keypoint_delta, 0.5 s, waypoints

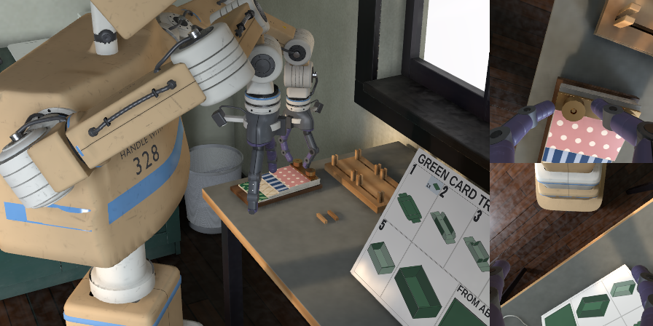R 18 702 1253, 0 100 0, 26 0 97, 126, tips 0 -74 146, 0 74 147. L 115 967 1854, 0 100 0, 72 0 -69, 38, tips 0 29 145, 0 -26 146. Base. Camera 1015, -1 46 89, 100 2 0

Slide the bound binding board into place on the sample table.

R500500500500500500500500500 L499498498488500496511500505t500498501i500499500 B500500500
